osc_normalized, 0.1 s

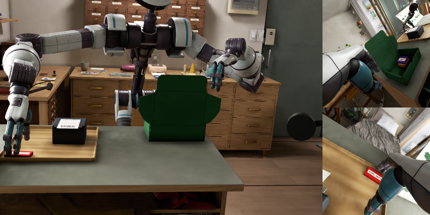R 863 -631 898, 0 0 -100, 97 -22 0, 119, tips 21 -14 152, 30 129 154, 6 130 155. L 674 185 1066, 26 -23 -94, -70 62 -34, 30, tips 21 -33 153, 30 -83 155, 6 -84 154. Base. Camera 2173 -510 1361, -93 27 -24, 27 96 6

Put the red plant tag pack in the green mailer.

[0.002, -0.001, -0.026, 0.000, 0.000, 0.000, -1.00, 0.000, 0.000, 0.000, 0.000, 0.000, 0.000, 0.000, 0.000, 0.000, 0.000, 0.000, 0.000, 0.000, 0.000, 0.000, 0.50, 0.000, 0.000, 0.000, 0.000, 0.000, 0.000, 0.000, 0.000, 0.000, 0.000, 0.000, 0.000]
